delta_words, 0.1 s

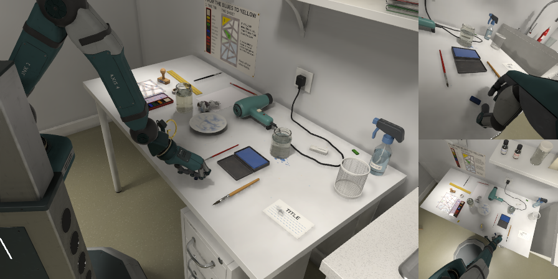R -45 693 776, 8 96 26, 96 0 -28, 13, tips 18 27 106, 17 67 108, 6 44 74. Base. Camera 717, 0 58 81, 100 -1 0

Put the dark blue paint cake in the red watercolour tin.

R right 6 down 14 away 15 ccw 2 open 1t500500500i500500500m500500500 B500500500
